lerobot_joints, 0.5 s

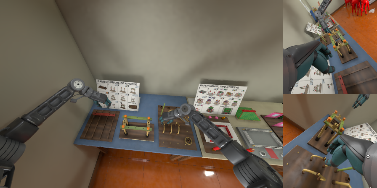R joints 52 35 -65 70 96 -64 -71, 566 -155 134, 1 0 -100, 0 100 0, 29, tips 15 25 124, 24 69 125, 7 68 125, -10 40 66. L joints 65 53 -66 75 109 -76 -71, 579 307 282, 0 1 -100, -10 100 1, 36, tips 15 -21 125, 24 -72 125, 6 -72 125, -10 -40 66. Torso joints 444. Base. Camera 237 7 854, 64 6 -76, 9 -100 0
{"right_j1.pos": 51.6, "right_j2.pos": 35.0, "right_j3.pos": -64.9, "right_j4.pos": 69.9, "right_j5.pos": 95.8, "right_j6.pos": -63.9, "right_j7.pos": -70.8, "right_grip.pos": 30, "right_thumb_x.pos": 14.9, "right_thumb_y.pos": 24.9, "right_thumb_z.pos": 124.3, "right_index_x.pos": 24.0, "right_index_y.pos": 68.7, "right_index_z.pos": 125.2, "right_middle_x.pos": 6.7, "right_middle_y.pos": 68.3, "right_middle_z.pos": 125.1, "right_ring_x.pos": -9.9, "right_ring_y.pos": 40.5, "right_ring_z.pos": 66.1, "left_j1.pos": 65.1, "left_j2.pos": 53.4, "left_j3.pos": -65.8, "left_j4.pos": 74.6, "left_j5.pos": 109.4, "left_j6.pos": -75.9, "left_j7.pos": -70.9, "left_grip.pos": 38, "left_thumb_x.pos": 14.9, "left_thumb_y.pos": -21.2, "left_thumb_z.pos": 124.7, "left_index_x.pos": 24.0, "left_index_y.pos": -72.5, "left_index_z.pos": 125.3, "left_middle_x.pos": 6.2, "left_middle_y.pos": -72.4, "left_middle_z.pos": 125.3, "left_ring_x.pos": -9.6, "left_ring_y.pos": -39.9, "left_ring_z.pos": 65.8, "t1.pos": 444.0, "forward.pos": 0.0, "left.pos": 0.0, "turn_left.pos": 0.0}

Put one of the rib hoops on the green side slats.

{"right_j1.pos": 51.4, "right_j2.pos": 34.2, "right_j3.pos": -65.0, "right_j4.pos": 68.5, "right_j5.pos": 95.8, "right_j6.pos": -63.9, "right_j7.pos": -71.3, "right_grip.pos": 30, "right_thumb_x.pos": 15.1, "right_thumb_y.pos": 24.7, "right_thumb_z.pos": 123.8, "right_index_x.pos": 24.1, "right_index_y.pos": 68.7, "right_index_z.pos": 125.2, "right_middle_x.pos": 6.7, "right_middle_y.pos": 68.1, "right_middle_z.pos": 125.0, "right_ring_x.pos": -9.9, "right_ring_y.pos": 40.7, "right_ring_z.pos": 65.8, "left_j1.pos": 65.1, "left_j2.pos": 53.4, "left_j3.pos": -65.8, "left_j4.pos": 74.6, "left_j5.pos": 109.4, "left_j6.pos": -75.9, "left_j7.pos": -70.9, "left_grip.pos": 38, "left_thumb_x.pos": 15.0, "left_thumb_y.pos": -21.2, "left_thumb_z.pos": 124.7, "left_index_x.pos": 24.0, "left_index_y.pos": -72.5, "left_index_z.pos": 125.3, "left_middle_x.pos": 6.2, "left_middle_y.pos": -72.0, "left_middle_z.pos": 125.2, "left_ring_x.pos": -9.7, "left_ring_y.pos": -40.0, "left_ring_z.pos": 65.3, "t1.pos": 443.9, "forward.pos": 0.0, "left.pos": 0.0, "turn_left.pos": 0.0}
